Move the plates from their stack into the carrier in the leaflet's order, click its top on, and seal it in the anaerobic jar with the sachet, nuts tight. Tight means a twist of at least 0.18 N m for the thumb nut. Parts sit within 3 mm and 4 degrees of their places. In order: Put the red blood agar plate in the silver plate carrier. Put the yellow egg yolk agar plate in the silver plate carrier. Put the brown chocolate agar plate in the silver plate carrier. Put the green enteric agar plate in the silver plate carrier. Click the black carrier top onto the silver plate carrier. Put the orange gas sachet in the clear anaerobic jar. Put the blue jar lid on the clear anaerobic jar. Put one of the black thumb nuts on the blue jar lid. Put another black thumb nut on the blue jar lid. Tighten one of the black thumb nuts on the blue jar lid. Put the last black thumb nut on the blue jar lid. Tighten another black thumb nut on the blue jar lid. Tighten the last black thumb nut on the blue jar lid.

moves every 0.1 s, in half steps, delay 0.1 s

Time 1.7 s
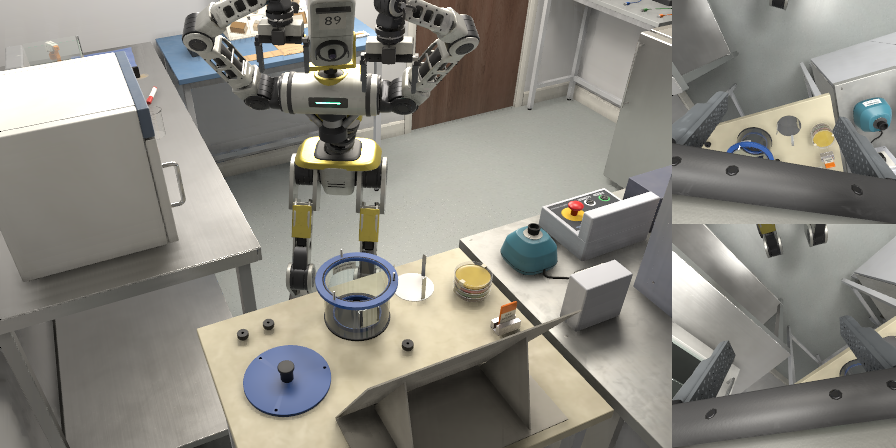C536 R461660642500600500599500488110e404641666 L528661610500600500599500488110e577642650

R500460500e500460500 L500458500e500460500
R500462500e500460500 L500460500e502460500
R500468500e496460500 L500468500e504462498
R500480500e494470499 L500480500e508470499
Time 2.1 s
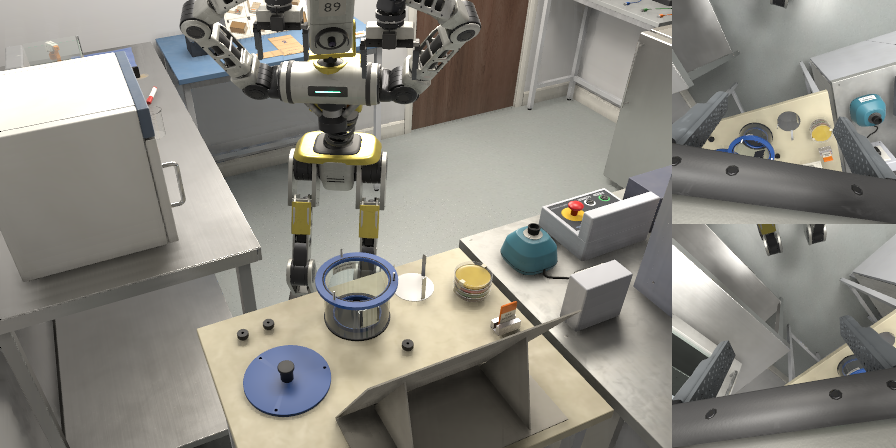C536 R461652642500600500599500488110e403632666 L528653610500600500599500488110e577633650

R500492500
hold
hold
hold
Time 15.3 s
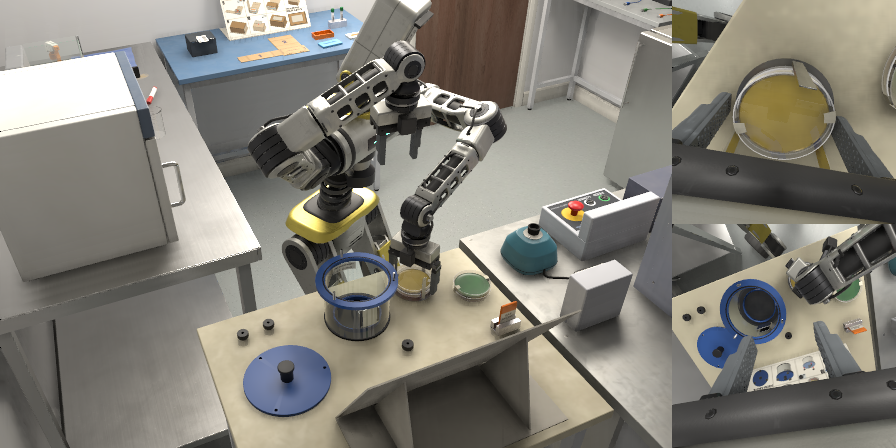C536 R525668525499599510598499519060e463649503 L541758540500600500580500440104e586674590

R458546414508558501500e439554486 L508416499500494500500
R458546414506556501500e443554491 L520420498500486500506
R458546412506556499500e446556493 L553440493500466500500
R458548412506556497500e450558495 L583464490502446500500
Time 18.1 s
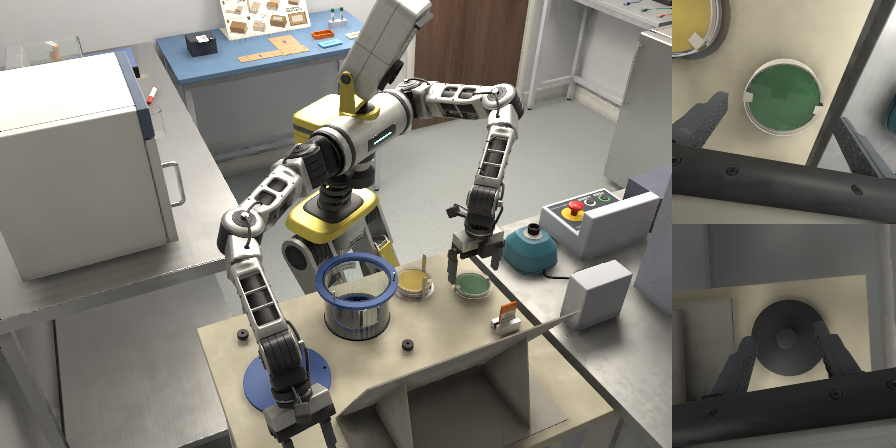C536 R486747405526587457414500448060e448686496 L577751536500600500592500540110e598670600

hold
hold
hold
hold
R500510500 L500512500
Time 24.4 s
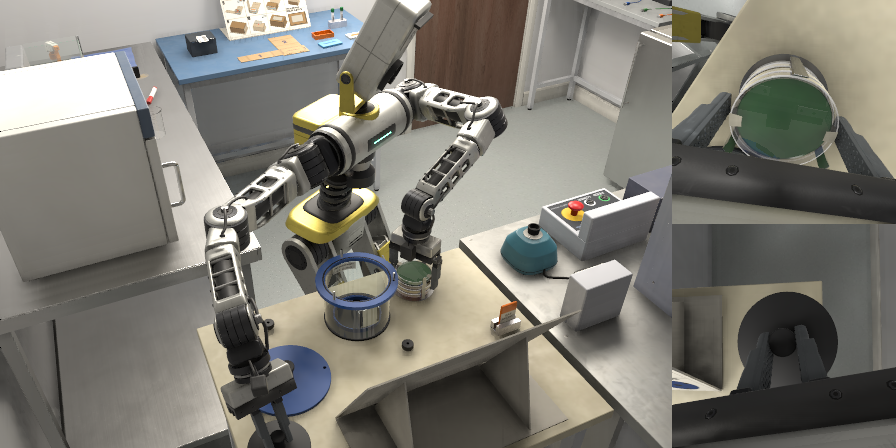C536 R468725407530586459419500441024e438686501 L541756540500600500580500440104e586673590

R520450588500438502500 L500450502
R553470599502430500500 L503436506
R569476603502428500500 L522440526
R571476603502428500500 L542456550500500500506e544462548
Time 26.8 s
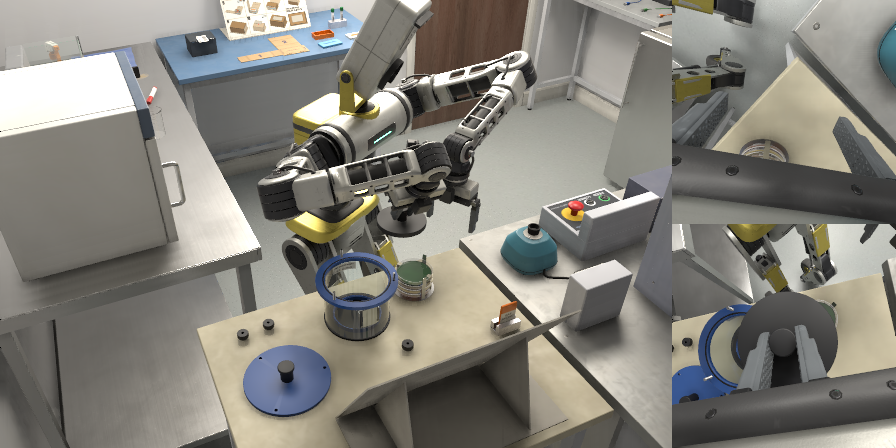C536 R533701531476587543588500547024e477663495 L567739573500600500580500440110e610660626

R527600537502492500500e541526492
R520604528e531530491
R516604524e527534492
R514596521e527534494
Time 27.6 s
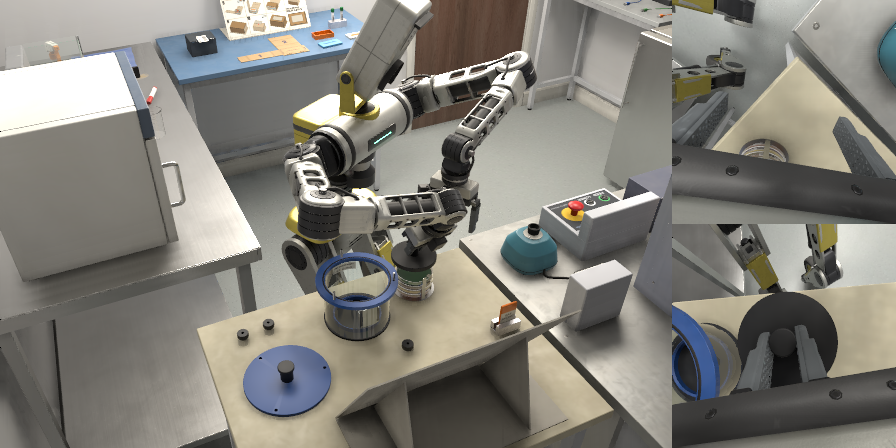C536 R540736541474586543585500552024e489673492 L567739573500600500580500440110e610660626

R500500500
hold
R500502500
R502512500
R502522500
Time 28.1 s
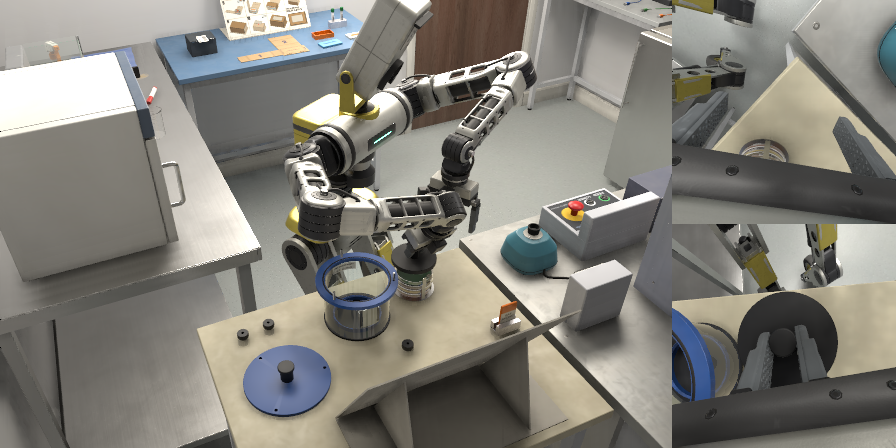C536 R540737541474586543585500552024e489673492 L567739573500600500580500440110e610660626

R502524500
R500520500
R500520502
R500520502
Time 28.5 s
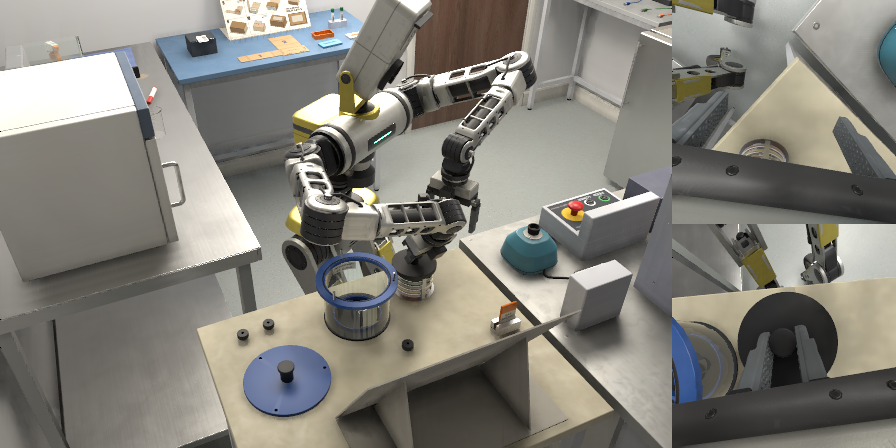C536 R540742542474587543585500552024e490676492 L567739573500600500580500440110e610660626

R500518502
R498520502
R498520502
R498518504
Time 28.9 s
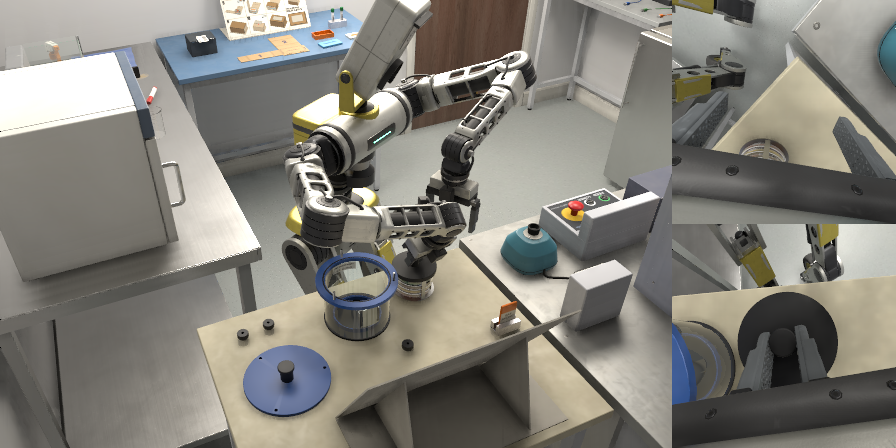C536 R540743541474586543585500552024e490676492 L567739573500600500580500440110e611660626

R498506504
R498492504
R500470502
R500448500
R500450498e490474503
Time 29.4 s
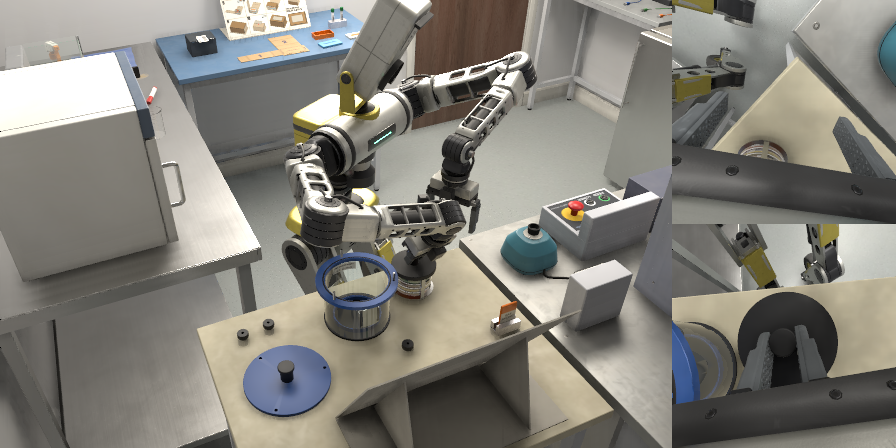C536 R540739542474587543585500552024e489674492 L567739573500600500580500440110e610660626

R500460498
R500476500500500500500
hold
hold
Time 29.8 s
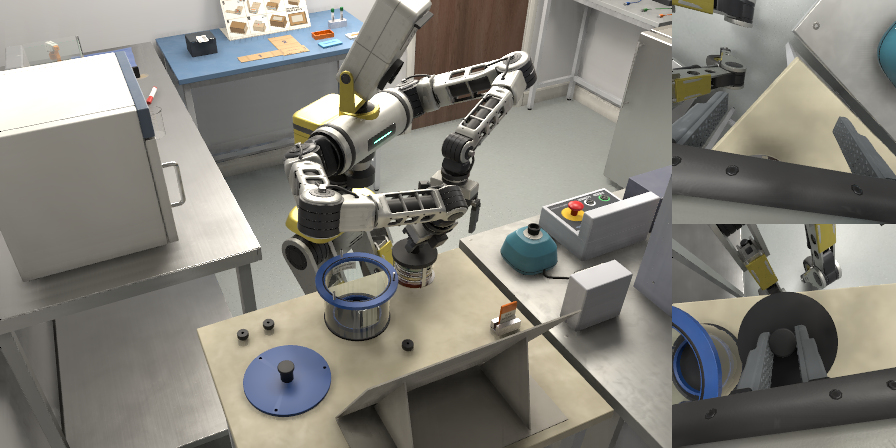C536 R540732542474587543585500552024e488672493 L567739573500600500580500440110e610660626

hold
R502486500
R502468500
R502442500
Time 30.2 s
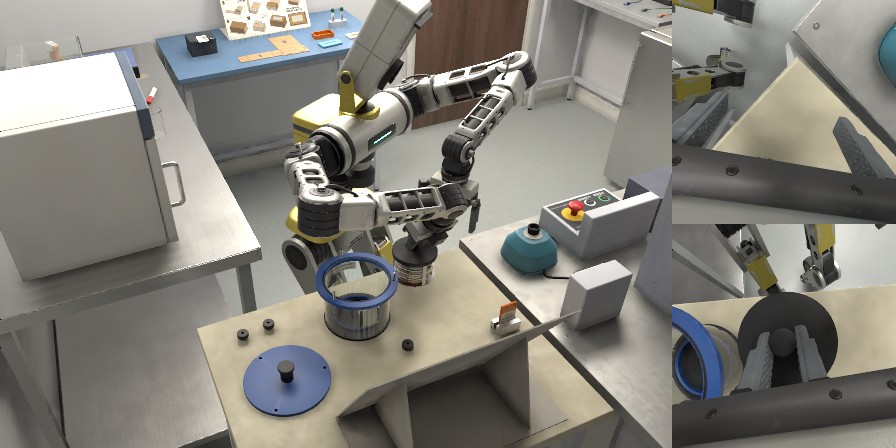C536 R540729542474587543585500552024e488670493 L567739573500600500580500440110e610660626

R502420500
R502402500e491458511
R494396497e487456513
R472412481e463472507
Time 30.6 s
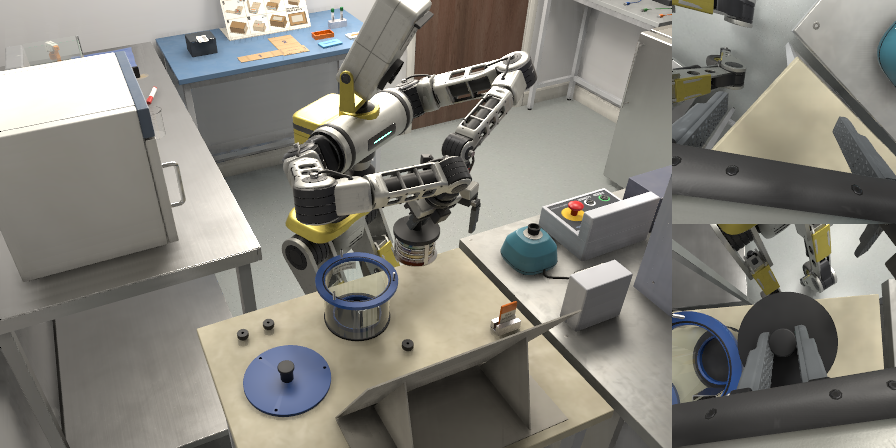C536 R540710541474587543585500552024e486663495 L567739573500600500580500440110e610660626

R447436463e438492500
R426466449e420512495
R415488442e410526494
R411496440e408534499
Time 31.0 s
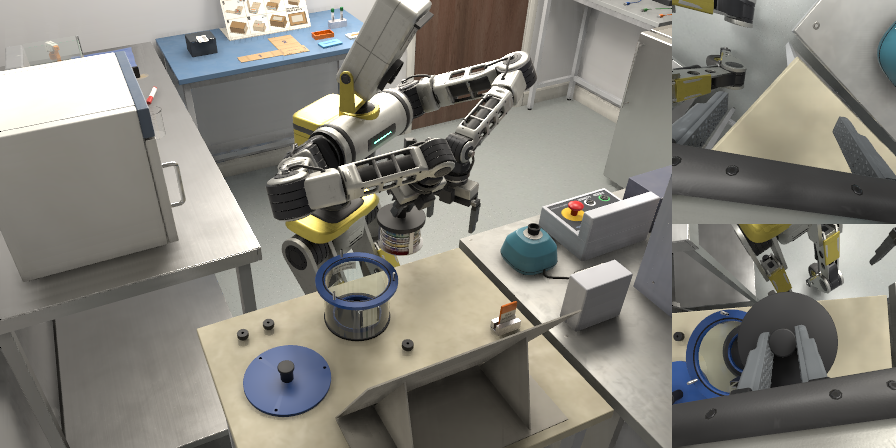C536 R526701531475587543586500552024e470664494 L567739573500600500580500440110e611660626

R413498440e413538504
R428500451e431534508
R443500463e447522509
R453502468e452506516
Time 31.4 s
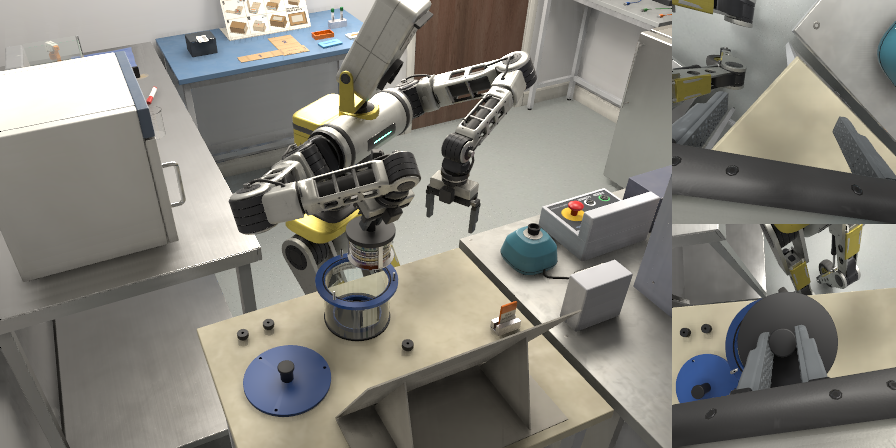C536 R510701521474587543585500552024e455671496 L567739573500600500580500440110e610660626

R464508475500500500500e462498515
R477518486e475506508
R490516495
hold
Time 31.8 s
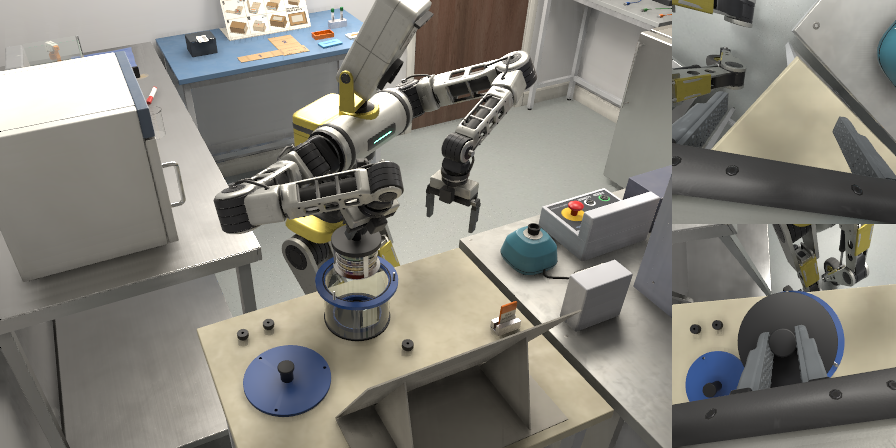C536 R505704517474587543586500552024e449672498 L567739573500600500580500440110e611660626

hold
hold
R502512496
R503530494
R503546494
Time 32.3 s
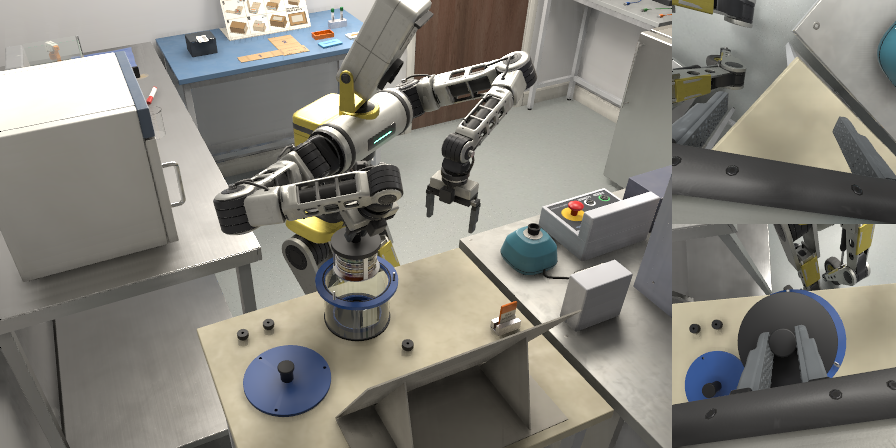C536 R505706516474587543585500552024e449673497 L567739573500600500580500440110e610660626

R500556498
R500568500
R500576500
R502578500
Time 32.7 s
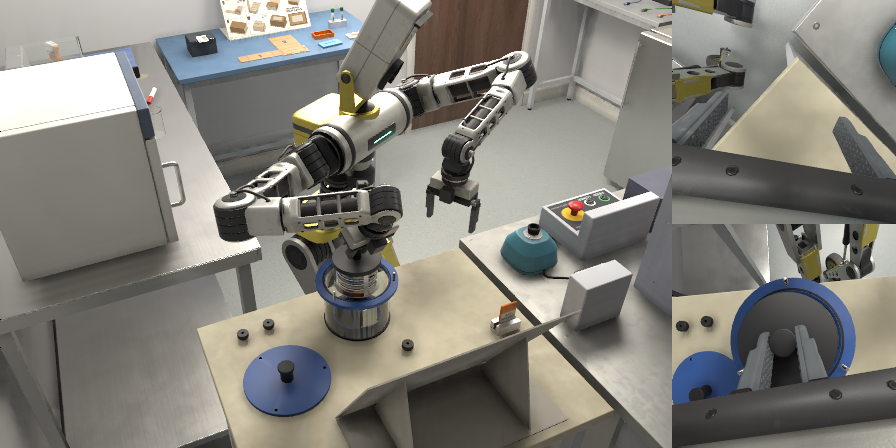C536 R505720516474587543585500552024e448678497 L567739573500600500580500440110e610660626

R502578500
R502572500e504508496
R500562500e504504498
R498544500e504506498
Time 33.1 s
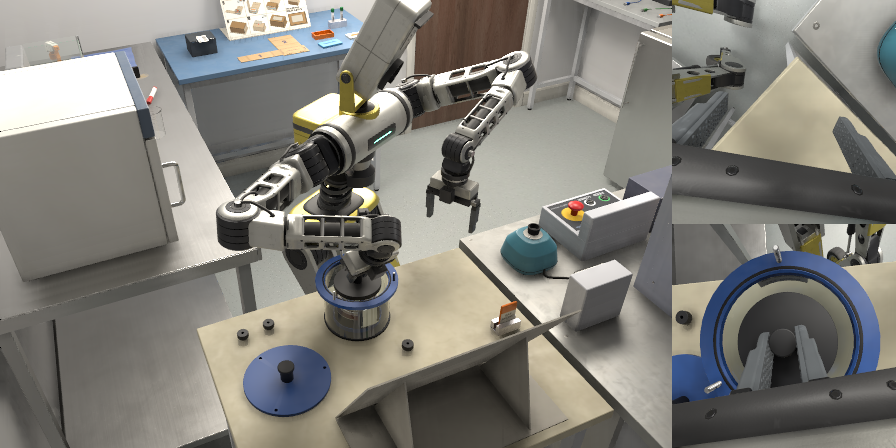C536 R505736516474586543585500552024e448680496 L567739573500600500580500440110e610660626

R498526498e500510498
R500512498
hold
hold
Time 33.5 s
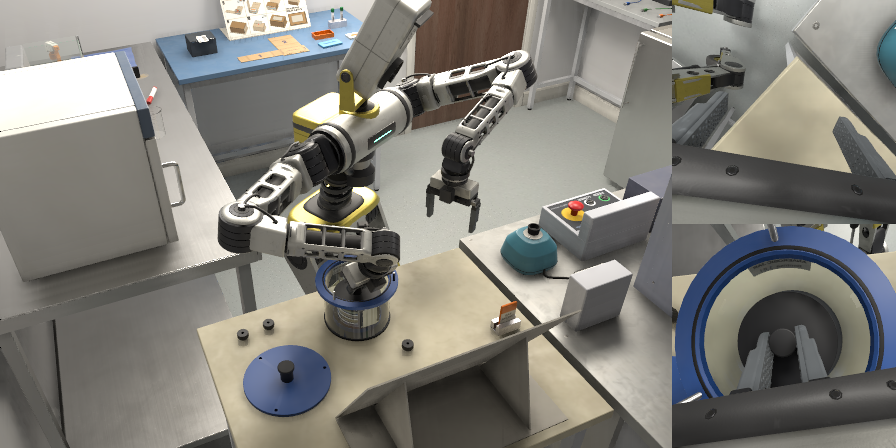C536 R505741516474586543585500552024e449681496 L567739573500600500580500440110e611659625

hold
R500502500498500500521
hold
R500502502500500500500
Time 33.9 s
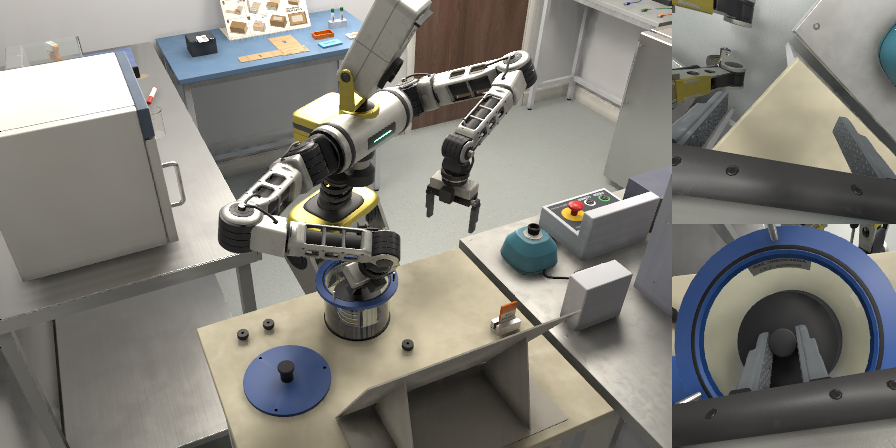C536 R505742516474587542585500552045e449681496 L567739573500600500580500440110e611660626

hold
R500498500 L500498500
R500482500 L500490500
R500464500 L500480500
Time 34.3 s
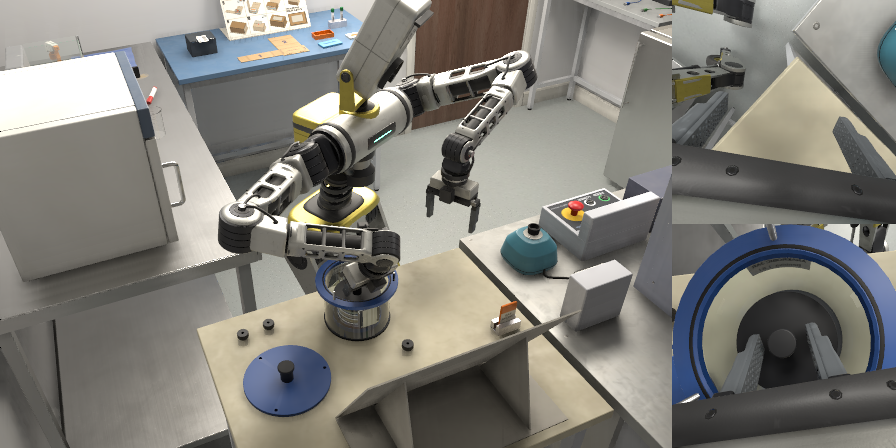C536 R505741516474587543585500552045e448681496 L567739573500600500580500440110e610659626

R500440500 L500466502
R502422498 L500458502
R502408498 L500464502
R500406500 L500474500
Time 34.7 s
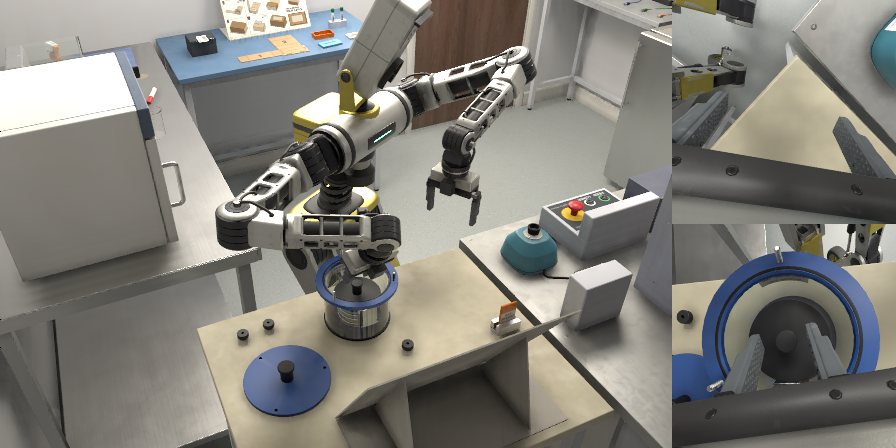C536 R505727516474587542585500552045e448679497 L567731573500600500580500440110e610656628

R498424500
R498450500e504482502 L500496500
R500476500
R500492500
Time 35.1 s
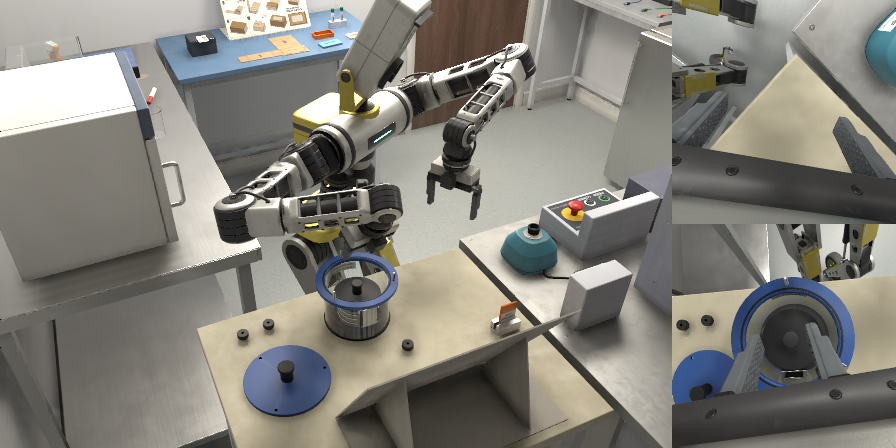C536 R505713516475587542585500552045e448676497 L567729574500600500580500440110e610656629

hold
hold
B500500496
B500500487
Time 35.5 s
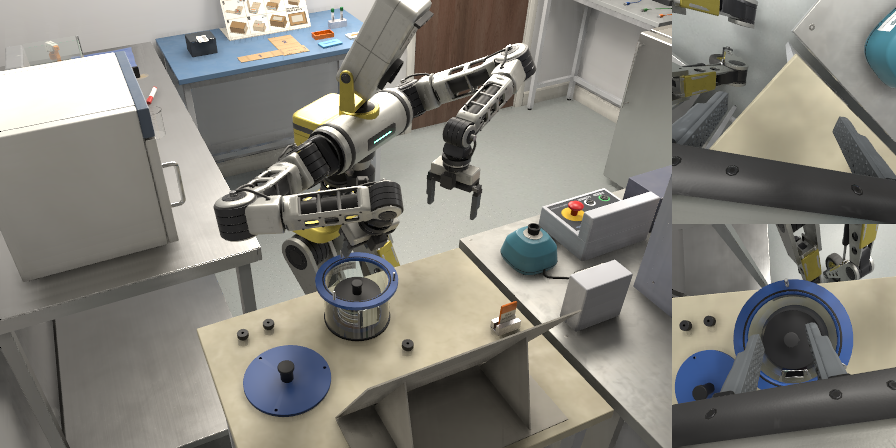C536 R505713516474587543586500552045e448675497 L567729573500600500580500440110e610656629

B500500473
R498500500 L498500498 B500500458
B500500446
R498500500 B500500437
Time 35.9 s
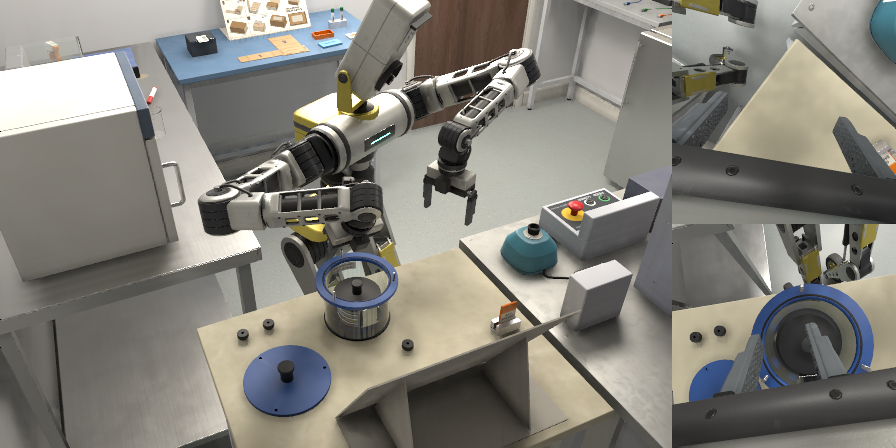C536 R493713516479587545591500542045e435676504 L562729566500600500572500431110e611656616

R498500500 B500500430
B500500427
L498500500 B500500426
B500500429
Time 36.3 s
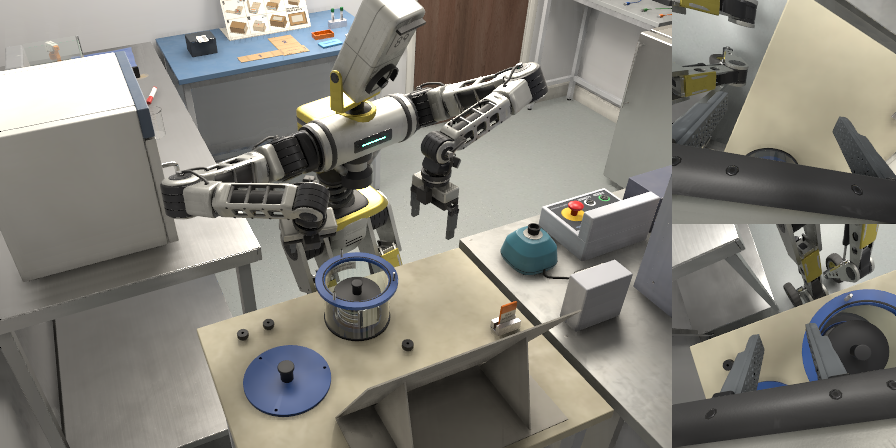C536 R472713520490587549598500521045e412676521 L549729554500600500556500417110e608656593

B500500434
B500500442
L502500500 B500500453
B500500466
